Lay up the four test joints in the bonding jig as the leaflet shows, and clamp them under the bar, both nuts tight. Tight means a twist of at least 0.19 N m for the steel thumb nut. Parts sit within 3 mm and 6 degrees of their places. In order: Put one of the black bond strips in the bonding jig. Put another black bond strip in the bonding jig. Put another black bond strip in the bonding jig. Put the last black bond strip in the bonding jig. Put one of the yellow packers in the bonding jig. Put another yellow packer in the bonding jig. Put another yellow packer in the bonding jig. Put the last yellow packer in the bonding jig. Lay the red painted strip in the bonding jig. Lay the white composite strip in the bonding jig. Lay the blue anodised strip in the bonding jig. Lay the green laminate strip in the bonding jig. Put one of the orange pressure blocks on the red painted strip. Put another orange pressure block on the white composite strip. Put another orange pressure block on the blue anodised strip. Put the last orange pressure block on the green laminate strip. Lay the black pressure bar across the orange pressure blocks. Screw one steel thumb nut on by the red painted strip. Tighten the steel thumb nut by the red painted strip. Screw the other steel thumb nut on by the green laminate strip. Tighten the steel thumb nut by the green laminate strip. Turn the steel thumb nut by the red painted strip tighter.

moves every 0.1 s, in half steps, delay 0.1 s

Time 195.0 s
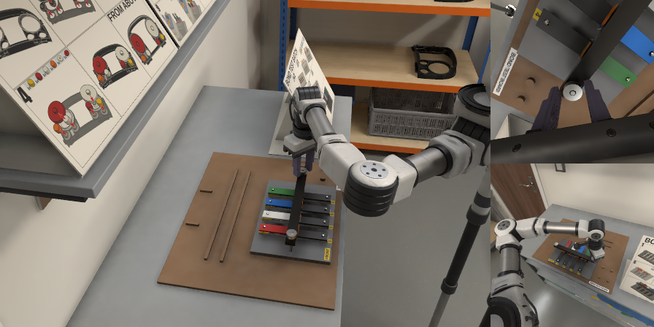C537 R537708517500600500418500442034e558649429

R500500500500450500500
R500498500500404500500e500496500
R500498500500382500500
R500500500500378500500
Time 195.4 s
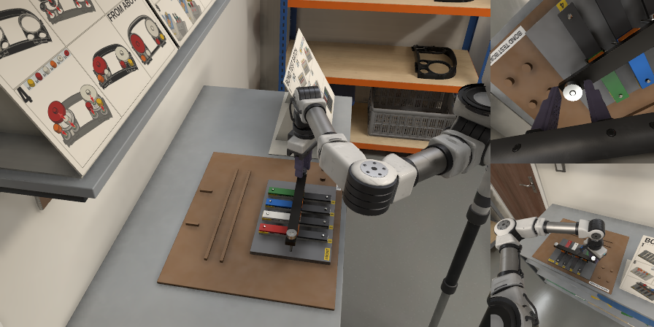C537 R537708517500600500453500412034e558649429

R500502500500378500500
R500502500500378500500
R500500500500378500500
R498498500502378500500
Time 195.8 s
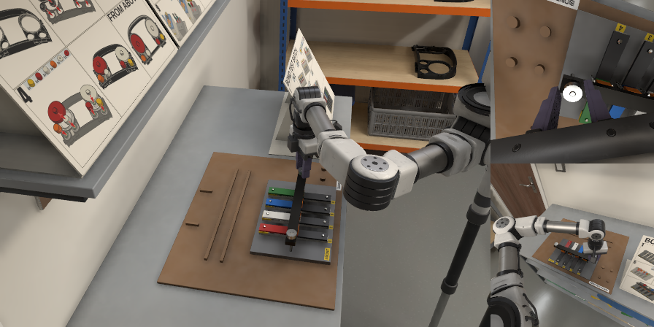C537 R537708517500600499540500408034e558646430

R498500500502378500500
R500500498500378500500
R500500500500378500500e500488504
R500500500500378500500
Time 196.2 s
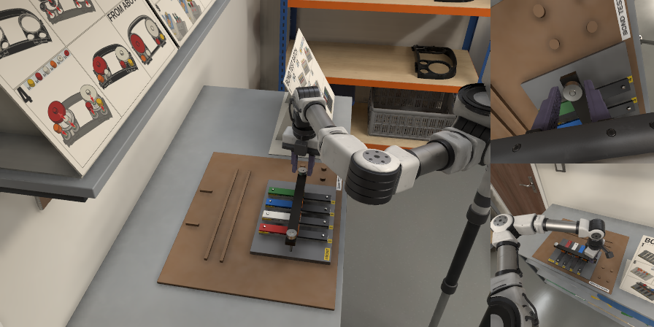C537 R537708517500600500597500475034e558642430

R500500500500378500500
R500500500500380500500
R500500500500380500500
R500500500500378500500
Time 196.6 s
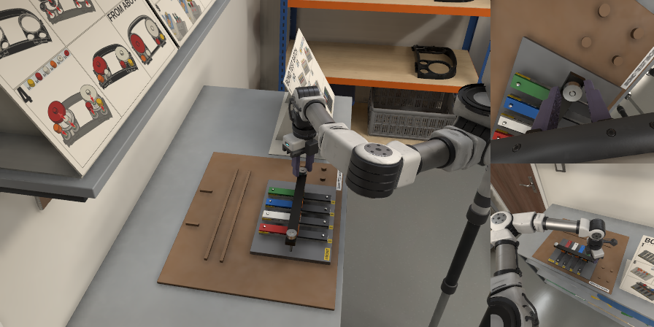C537 R537708518500600500580500559034e559639431

R500500500500378500500e502486502
R500500500500378500500
R500500500500378500500
R500500500500378500500
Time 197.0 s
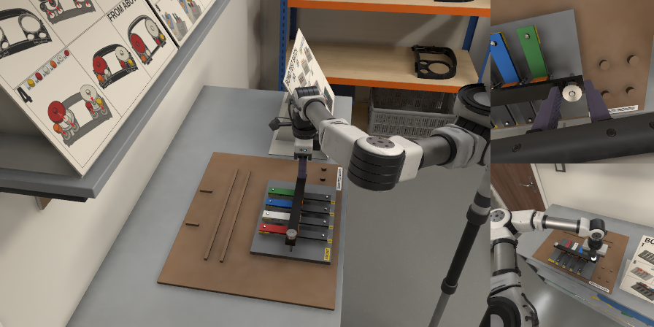C537 R537708517501600500503500600034e559635431

R500500502500378500500
R500500502500378500500
R502500500500378500500e504478506
R502500500500386500479
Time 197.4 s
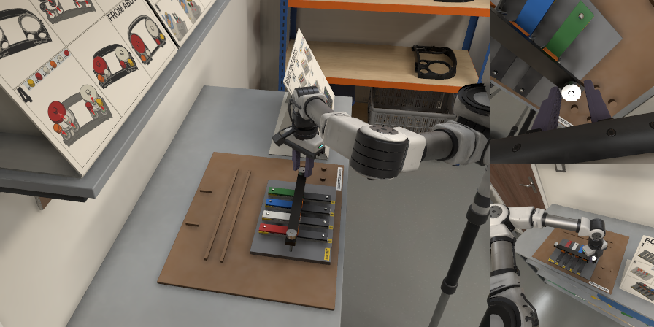C537 R537708518500600500424500564034e560630433

R500500498500428500500
R500500500
hold
hold
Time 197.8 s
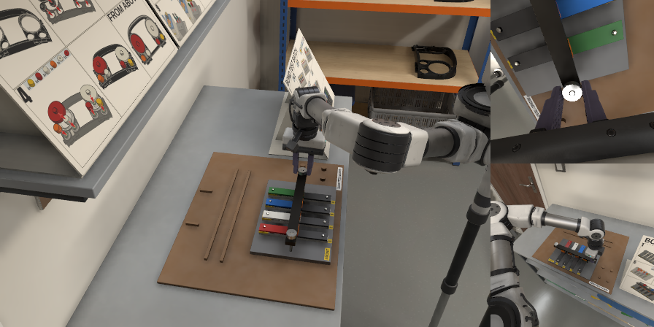C537 R537708517500600500404500527024e561627433

hold
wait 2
R500500500500550500500
R500500500500600500500
R500500500500620500500
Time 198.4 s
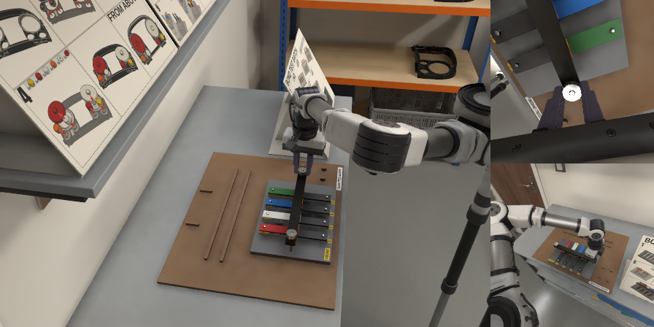C537 R537708517500600500408500540023e561627433

R500500500500622500500
R500500500500622500500e494530497
R500500500500622500500
R500500500500622500500
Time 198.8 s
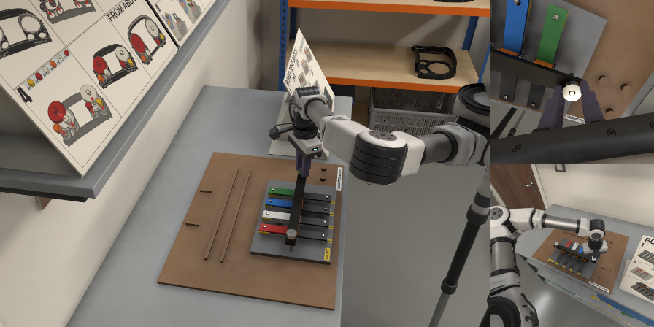C537 R537708517500600500473500596023e560633431

R498500500500622500500
R498500500500622500500
R498500502500622500500
R498500502502620500500
